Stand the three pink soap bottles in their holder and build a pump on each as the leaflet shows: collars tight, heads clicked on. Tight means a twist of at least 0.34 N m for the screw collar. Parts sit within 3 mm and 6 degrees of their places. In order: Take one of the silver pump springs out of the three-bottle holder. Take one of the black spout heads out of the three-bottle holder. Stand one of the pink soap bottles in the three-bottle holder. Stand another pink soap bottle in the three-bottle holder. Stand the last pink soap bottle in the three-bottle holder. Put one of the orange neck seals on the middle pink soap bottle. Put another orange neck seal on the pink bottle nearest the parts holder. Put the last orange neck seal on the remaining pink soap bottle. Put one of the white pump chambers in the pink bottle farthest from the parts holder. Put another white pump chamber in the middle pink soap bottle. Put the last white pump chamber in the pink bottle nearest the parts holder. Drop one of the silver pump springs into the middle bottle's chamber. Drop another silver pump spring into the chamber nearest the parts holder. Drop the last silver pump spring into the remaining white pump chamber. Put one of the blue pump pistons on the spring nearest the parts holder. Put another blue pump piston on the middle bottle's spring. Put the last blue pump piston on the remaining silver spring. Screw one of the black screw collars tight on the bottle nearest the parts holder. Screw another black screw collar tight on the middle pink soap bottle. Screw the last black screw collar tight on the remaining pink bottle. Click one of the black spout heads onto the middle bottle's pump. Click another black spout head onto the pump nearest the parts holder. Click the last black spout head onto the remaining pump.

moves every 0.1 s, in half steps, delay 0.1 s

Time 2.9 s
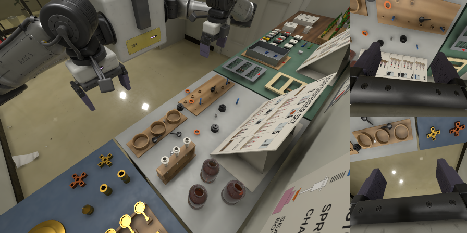C551 R454573330503600498428501431094e382564333 L536587407501600497573501568094e580576465

hold
R500496500 L500496500
R500486500e500486500 L500486500e500486500
R500470500e500470500 L500470500e500470500
R500456500e500458500 L500456500e500458500
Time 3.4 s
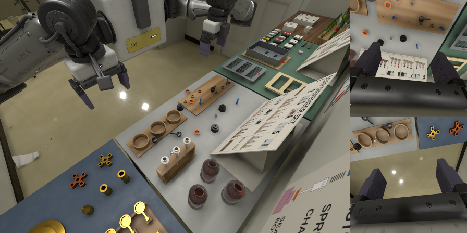C551 R454568330503600498428501431094e383561333 L536583408501600497573501568094e580572465

R500448500e502454500 L500448500e500452498
R500452500e504456500 L500452500e500454498
R500462500e502464500 L500462500e500462498
R500470500e500468500 L500470500e500468500
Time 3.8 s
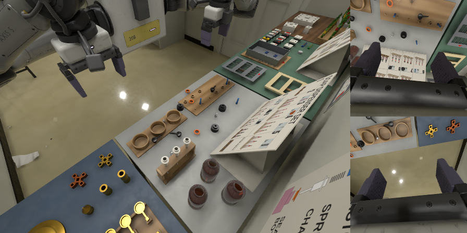C551 R454559330503600498428501431094e383552333 L536574408501600497573501568094e580563465

R500468500e500468500 L500468500e500468500
R500468500e500468500 L500466500e500468500
R500466500e500468500 L500466500e500468500
R500468500e500468500 L500468500e500468500
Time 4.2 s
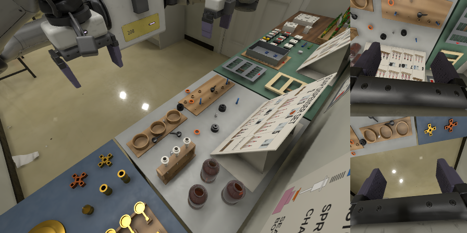C551 R454553330503600498428501431094e383545332 L536567408501600497573501568094e580556465

R500470500e500468500 L500470500e500468500
R500470500e500468500 L500470500e500468500
R500468500e500466500 L500468500e500468500
R500466500e500464500 L500466500e500466500
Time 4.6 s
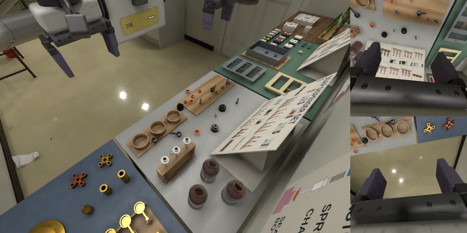C551 R454546330503600498428501431094e383538332 L536560408501600497573501568094e580549465

R500470498e498466500 L500470500e500468500
R500480500e496474500 L500482500e500476502
L500494500
hold
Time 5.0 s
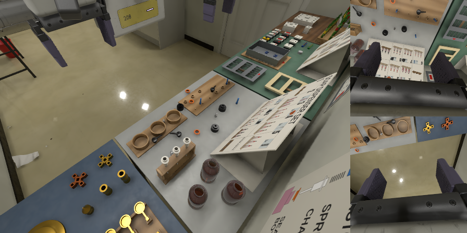C551 R454542330503600498428501431094e382532332 L536556408501600497573501568094e580544465

hold
hold
hold
B500496500
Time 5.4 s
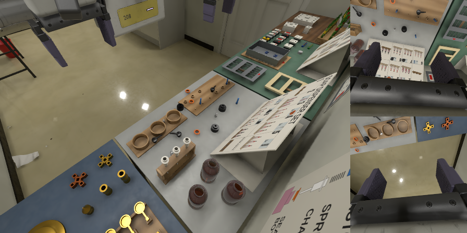C551 R454541330503600498428501431094e382533332 L536556408501600497573501568094e580544465

B500485500
B500469500
B500456500
B500450500
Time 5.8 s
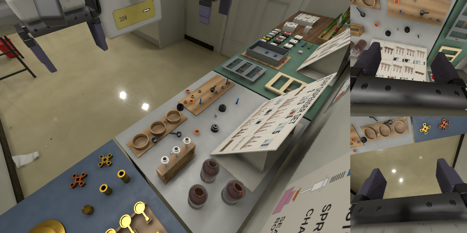C551 R446542323503600498428501431094e374533325 L528556400501600497573501568094e572544457

B500454500
B500465500
B500482500
hold
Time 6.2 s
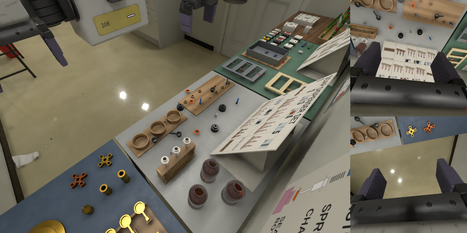C551 R434541311503600498428501431094e363533314 L516556388501600497573501568094e561544447

hold
hold
hold
hold
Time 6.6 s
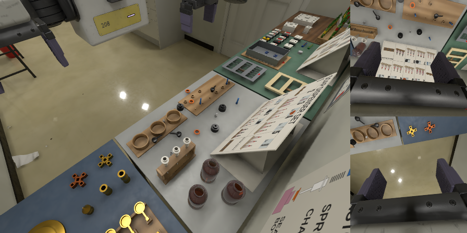C551 R435541312503600498428501431094e364533315 L517556390501600497573501568094e562544447

hold
R500500500
hold
hold
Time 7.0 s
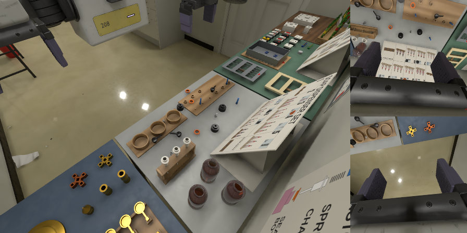C551 R435541312503600498428501431094e363533314 L517556390501600497573501568094e561544447

hold
R506512516e498494502 L508514514506500506500e506498522
R512526536e496492502 L516532528512500512500e518494540
R520542558502500502500e498486502 L526548546518500516500e524490562
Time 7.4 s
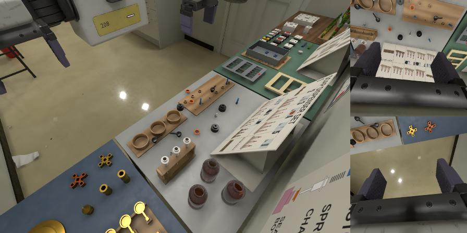C551 R437545317503600498428501431094e363532315 L519561393496600503573501568094e563544451

R526552570e510492498 L530556556524500522500e524484574
R528558576502500502500e520502494 L532562560526500524500e522480576
R530560578 L534562560526500524500e516486568
R530558578504500500500 L532562558526500524500e512508558
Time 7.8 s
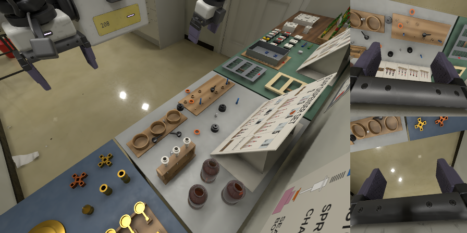C551 R443557334501600499428500431094e367531314 L526573406478595521573501568094e567541467

R530556576 L530560554524500524500e508524548
R530558576502500502500 L524550544520500518500e506516538
R530558576502500502500 L518534532514500512500e502498524
R530556574 L510516516508500506500
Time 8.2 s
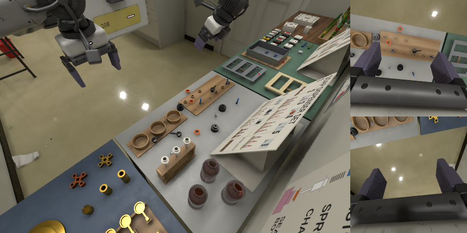C551 R448568348500600501428500431094e378534311 L530582414467589533573502569094e569543475

R528554570504500502500
R522544558
R516530542
R508516522
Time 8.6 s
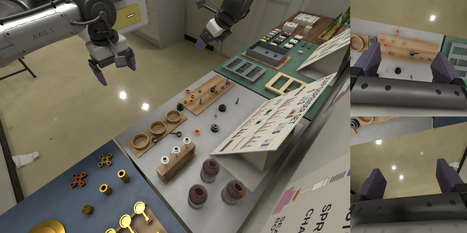C551 R453578360499600502428501431094e390538310 L530582415467588534573501569094e569543475

hold
hold
hold
L486518484500486504460
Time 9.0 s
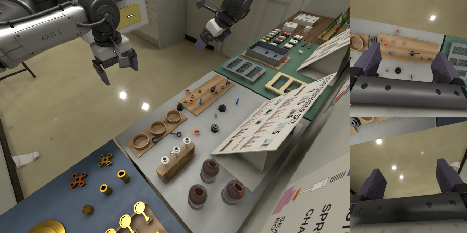C551 R454578361499600502428501431094e391538310 L530582415466588533572501569094e569543475

L470538468500472506460
L452558452500460508460
L442568442500452510500
L436574436500446512460
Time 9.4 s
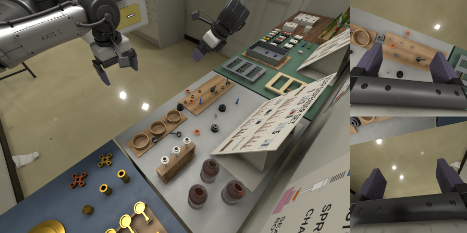C551 R454578361499600502428501431094e391538310 L521593405454586523552504586080e568551470

L436574434500444510460
L438572432500444510460e488544472
L438572432500444512464
L440574434500444512500
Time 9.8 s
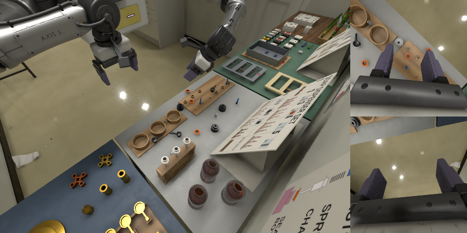C551 R454578361499600502428501431094e391538310 L507608390442581503513506599044e565561463

L438576434500444510500
L438576434500444510500
L440576434500444510500
L442576434500444510500
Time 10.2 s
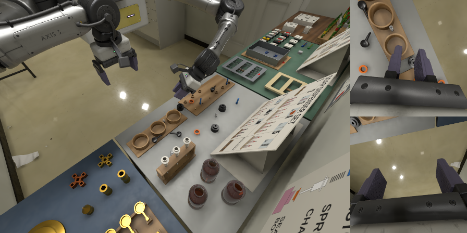C551 R454578361499600502428501431094e391538310 L492626373440576476467504594026e560573457

L444570438498446510500e468544464
L454558450498456508500
L466544466500468506500
L484524482500482504500
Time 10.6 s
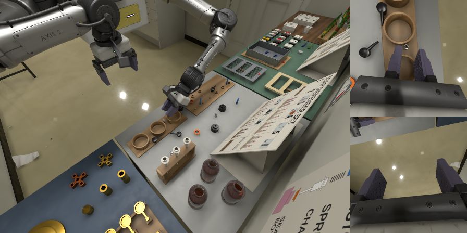C551 R453578361499600502428501431094e391538310 L484637363444573461443501582026e553581450

hold
L502500500
hold
L500502500500498498500
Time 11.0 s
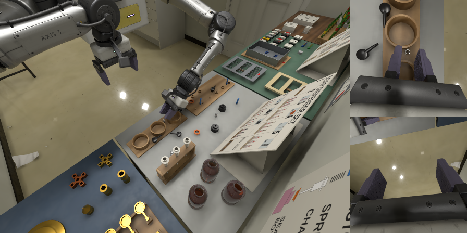C551 R454578361499600502428501431094e391538310 L484638362445573459441501581026e553582450

L498504498500492498500
L496506496500486500500
L492510494498482500500
L490514492498482500500
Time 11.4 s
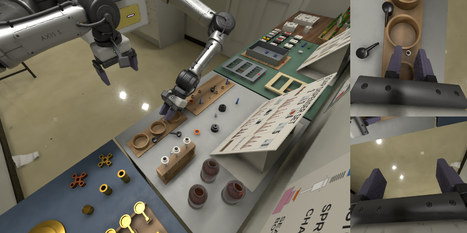C551 R454578361499600502428501431094e391538310 L483640361450573453433502574026e552584450

L488516490500488500500e484532502
L488516488e482530500
Le488518498
hold
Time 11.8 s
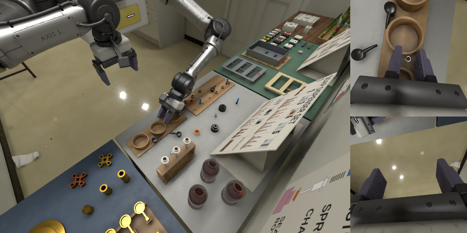C551 R453578361499600502428501431094e391538310 L481642359452573451430502572026e549589450

hold
L500500500500500500496
hold
hold
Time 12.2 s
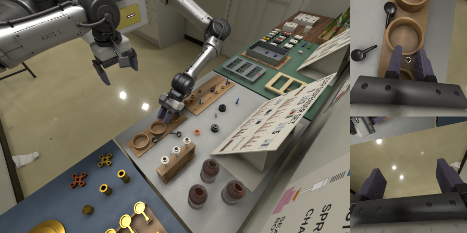C551 R454578361499600502428501431094e391538310 L481642359452573451430502572026e549589450

hold
L500500500500500500496
hold
L500500500500500500496
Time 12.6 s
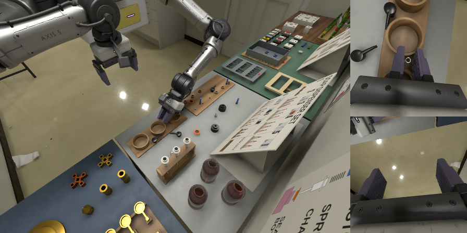C551 R454578361499600502428501431094e391538310 L481642359452573451430502572018e549589450

hold
L500500500500500500496
hold
L500500500500500500497
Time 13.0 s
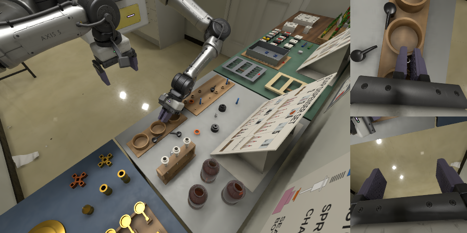C551 R454578361499600502428501431094e391538310 L481642359452573451430502572010e549589450

hold
hold
hold
L496478506500502500500e500510512
L488458518500504500500e498522526
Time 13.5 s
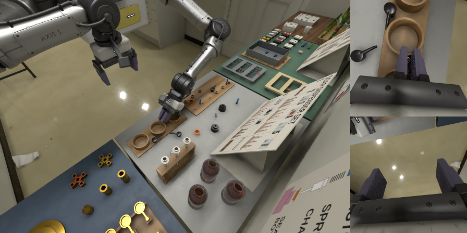C551 R454578361499600502428501431094e391538310 L480639360452573452431502572009e549590451

L468466548500514500500e498528538
L450490574500520500500e500522536
L454516564500518500500
L472528538500512500500
